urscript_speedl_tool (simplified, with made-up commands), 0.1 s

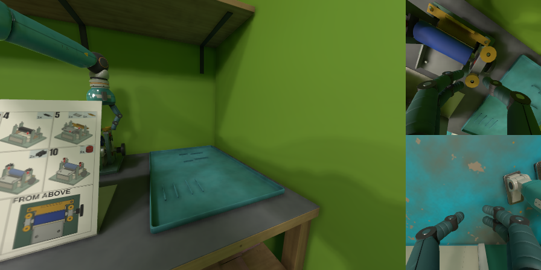R 99 699 -466, 0 100 0, -41 0 91, 33, tips 0 -26 146, 12 24 147, -12 24 147. L -386 72 536, 0 100 1, 65 -1 76, 33, tips 0 25 146, 12 -25 147, -12 -25 147. Base. Head 46 11. Camera 1045, 0 19 98, 100 0 0

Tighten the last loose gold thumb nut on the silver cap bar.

right: speedl(in_tool([0.000, 0.000, 0.000, 0.00, 0.00, 0.00]), a=5)
right: rq_move(188)
right: set_thumb([0.000, 0.000, 0.000])
right: set_index([0.000, 0.000, 0.000])
right: set_middle([0.000, 0.000, 0.000])
left: speedl(in_tool([0.000, 0.000, 0.000, 0.00, 0.02, -2.18]), a=5)
left: rq_move(188)
left: set_thumb([0.000, 0.000, 0.000])
left: set_index([0.000, 0.000, 0.000])
left: set_middle([0.000, 0.000, 0.000])
set_base([0.000, 0.000, 0.00])
set_head([0.00, 0.00])
